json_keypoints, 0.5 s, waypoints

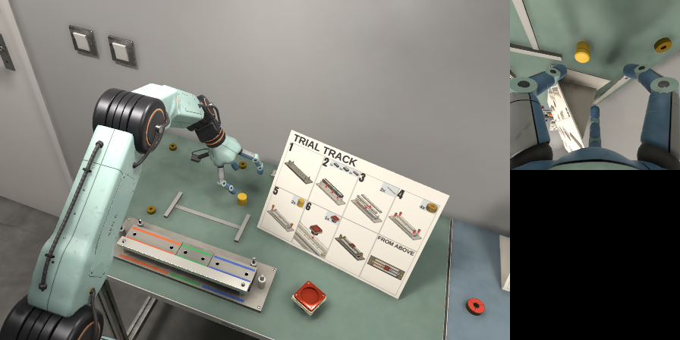R 629 -90 93, 15 -48 -87, 95 -16 25, 92, tips 0 -54 146, 47 27 146, -47 27 146. Base. Camera -196 -371 1011, 67 20 -71, 34 -94 6
{"arm": {"points": [611.2, -32.6, 197.5, 575.4, -80.6, 79.4, 682.3, -98.7, 107.5], "thumb": [0.0, -54.0, 146.4], "index": [46.9, 27.0, 146.2], "middle": [-46.8, 26.9, 146.0]}, "base": [0.0, 0.0, 0.000]}

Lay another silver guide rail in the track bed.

{"arm": {"points": [610.7, -32.7, 197.8, 575.2, -80.7, 79.7, 681.7, -98.7, 107.8], "thumb": [0.0, -53.6, 146.2], "index": [46.6, 26.7, 146.2], "middle": [-46.6, 26.8, 146.0]}, "base": [54.3, 3.3, -0.001]}
